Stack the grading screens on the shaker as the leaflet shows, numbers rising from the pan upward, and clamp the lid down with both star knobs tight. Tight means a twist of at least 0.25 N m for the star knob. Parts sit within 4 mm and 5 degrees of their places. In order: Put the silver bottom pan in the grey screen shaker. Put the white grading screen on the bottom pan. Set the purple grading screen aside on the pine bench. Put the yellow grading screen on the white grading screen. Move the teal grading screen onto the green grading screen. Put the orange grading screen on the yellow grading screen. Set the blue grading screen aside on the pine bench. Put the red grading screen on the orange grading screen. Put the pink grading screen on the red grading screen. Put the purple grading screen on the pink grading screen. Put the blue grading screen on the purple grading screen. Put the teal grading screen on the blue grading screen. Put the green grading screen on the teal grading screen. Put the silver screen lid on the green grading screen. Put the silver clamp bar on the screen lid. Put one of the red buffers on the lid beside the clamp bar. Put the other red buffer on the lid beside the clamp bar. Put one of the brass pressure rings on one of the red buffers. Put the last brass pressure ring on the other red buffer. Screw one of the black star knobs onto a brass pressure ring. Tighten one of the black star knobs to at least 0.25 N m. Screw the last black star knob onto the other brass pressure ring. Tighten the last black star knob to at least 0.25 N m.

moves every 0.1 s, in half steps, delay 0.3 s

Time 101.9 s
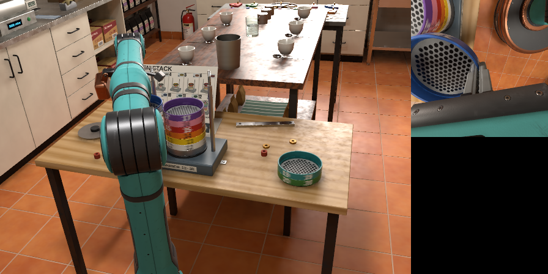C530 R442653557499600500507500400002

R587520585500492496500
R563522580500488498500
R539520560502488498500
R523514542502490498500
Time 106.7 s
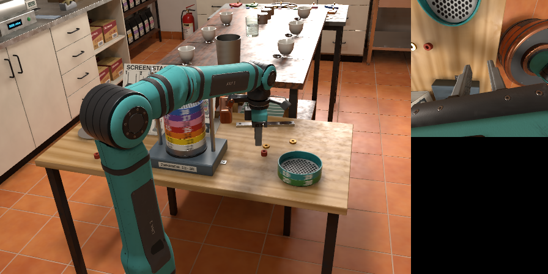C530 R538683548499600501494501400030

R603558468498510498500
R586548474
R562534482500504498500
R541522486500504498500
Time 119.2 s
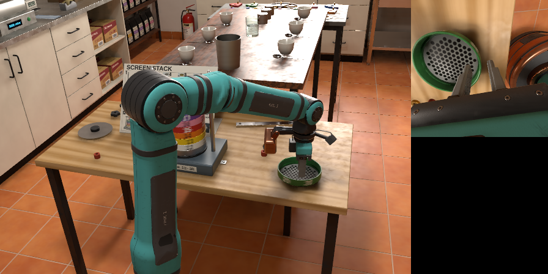C530 R567705539500600500485500401030

hold
hold
R496498499
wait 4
R498506500
R498516500
R498530500
R498536498
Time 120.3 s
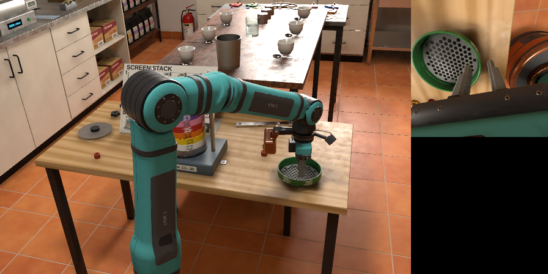C530 R567705539500600500485500401030

R498540498
R498538498
R500534500
R500526500
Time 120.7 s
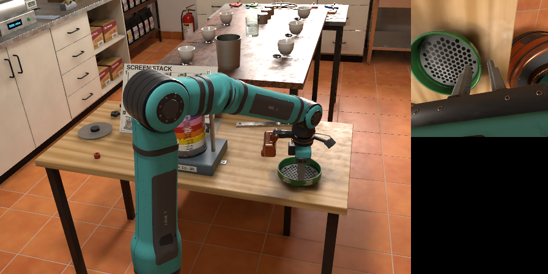C530 R567710539499600500485500401030

R498516500
hold
hold
hold
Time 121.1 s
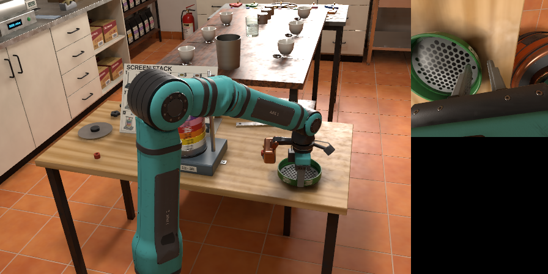C530 R567716539499600500485500401030

R500498498502500500470
hold
hold
hold
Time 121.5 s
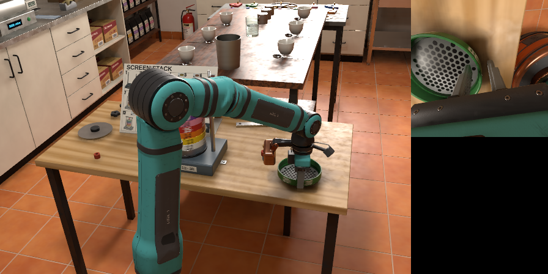C530 R566717539500600500485500401028

R498494500
R498484500
R496470499
R488446498
R471422498
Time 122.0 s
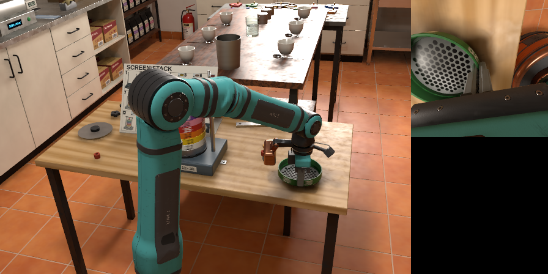C530 R567717539499600500485500401002

R439400495
R408388494500502498500
R381382492
R369380490500502500500
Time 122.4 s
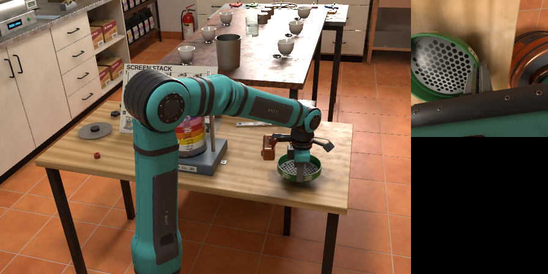C530 R564708539500600500485500401002

R365382488
R365382488
R365382491500498502500
R363382493500496502500
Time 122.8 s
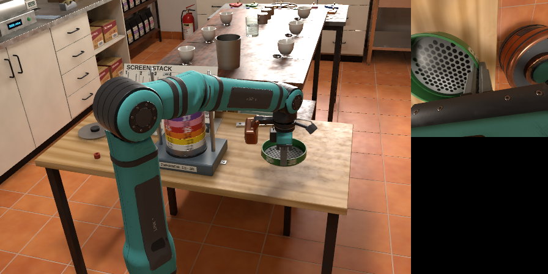C530 R546690538501600500484500401002

R362384495502492502500
R360386497502490502500
R361386499502486502500
R361388503500484502500
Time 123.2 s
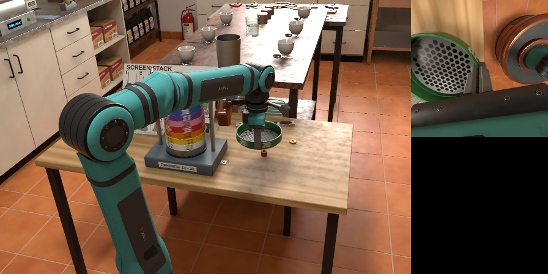C530 R525671537501600500485500401002

R361392512500480502500
R360400525500476502500
R358416548500474502500
R361434571500476502500
